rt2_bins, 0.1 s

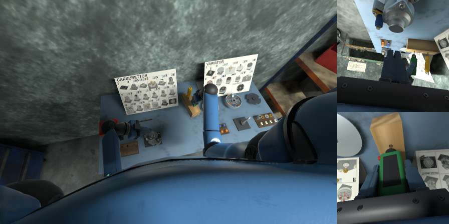R 530 -298 160, 32 7 -95, -17 99 1, 46. L 366 51 196, 0 -77 -64, 100 0 0, 2. Base. Camera 93 -13 930, 45 -9 -89, -20 -98 0

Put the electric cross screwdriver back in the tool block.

0 128 128 127 128 128 128 168 128 128 128 128 128 128 239 128 128 128
